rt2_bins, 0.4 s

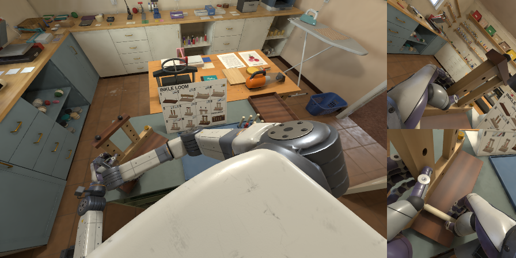R 450 112 913, 10 45 -89, 41 -83 -37, 10, tips 16 35 124, 21 61 126, 4 60 125, -12 54 121, -28 58 109. L 560 116 1003, 40 -91 -7, -92 -40 -1, 16, tips 15 -29 125, 20 -60 126, 3 -61 125, -13 -61 121, -27 -57 109. Base. Camera 105 -43 1610, 45 -34 -82, -61 -79 0

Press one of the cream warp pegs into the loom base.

0 133 130 128 128 128 128 255 127 126 128 128 128 128 128 128 128 128 128 128 128 128 128 128 128 128 128 128 128 252 128 128 128 128 128 128 128 128 128 128 127 128 127 128 129 128 128 128
